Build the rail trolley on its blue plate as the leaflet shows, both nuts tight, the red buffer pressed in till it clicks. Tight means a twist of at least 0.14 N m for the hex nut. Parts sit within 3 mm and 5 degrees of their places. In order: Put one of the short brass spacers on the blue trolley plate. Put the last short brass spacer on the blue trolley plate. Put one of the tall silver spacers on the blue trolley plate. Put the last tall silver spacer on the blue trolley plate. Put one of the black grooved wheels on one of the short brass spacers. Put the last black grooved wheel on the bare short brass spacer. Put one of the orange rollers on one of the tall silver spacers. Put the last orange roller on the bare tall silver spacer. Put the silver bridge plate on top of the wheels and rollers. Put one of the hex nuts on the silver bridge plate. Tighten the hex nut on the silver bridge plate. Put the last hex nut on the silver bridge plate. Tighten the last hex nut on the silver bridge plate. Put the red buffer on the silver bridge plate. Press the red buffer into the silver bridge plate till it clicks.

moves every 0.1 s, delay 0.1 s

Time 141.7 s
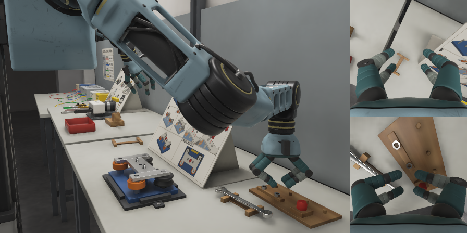C511 R561578422499600491600500492019t519483609i519518609m481517609r481482609e514516367 L470533558530588535576500434056t519536631i519464631m481464631r481536631e385448538

R500504498500501500500
R501510497500502500500
R501517497
R501520497
R500518498
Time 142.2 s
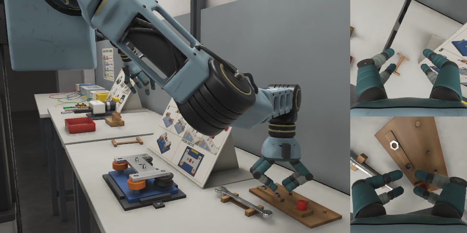C511 R561581422499600491600500491019t519483609i519518609m481517609r481483609e513517368 L470533558530588535576500434056t519536631i519464631m481464631r481536631e385448538

R499513499
R499507500
hold
hold
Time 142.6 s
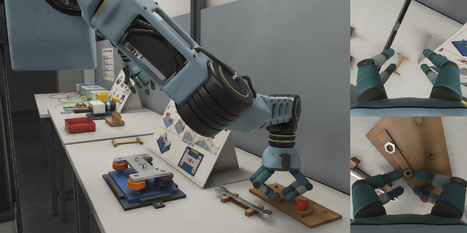C511 R561586422499600491600500491019t519483609i519518609m481517609r481483609e513517369 L470533558530588535576500434056t519536631i519464631m481464631r481536631e385448538

hold
R499500498t500505499i500495499m500495500r500505500
hold
R499499497t500505500i500495500m500495500r500505500
R499499498t500505500i500495500m500495500r500505500
